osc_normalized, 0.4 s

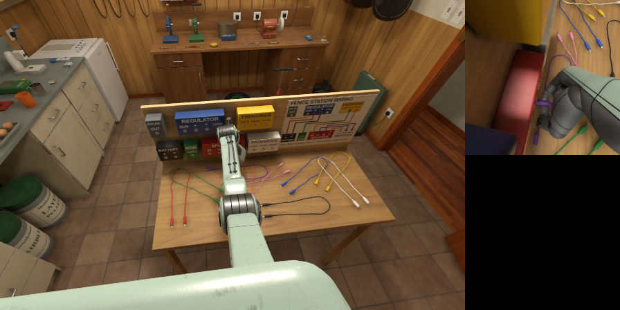R 98 768 96, -44 44 -78, 83 -14 -54, 0, tips 19 44 126, 25 68 130, 8 54 76, -13 52 67. Base. Head 83 48. Camera 39 77 874, 8 66 -74, 99 -12 0

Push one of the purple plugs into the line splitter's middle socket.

[0.002, -0.044, -0.002, 0.000, 0.000, 0.000, 0.99, 0.000, 0.000, 0.000, 0.000, 0.000, 0.000, 0.000, 0.000, 0.000, 0.000, 0.000, 0.000, 0.000, 0.000, 0.000, 0.000, 0.000]
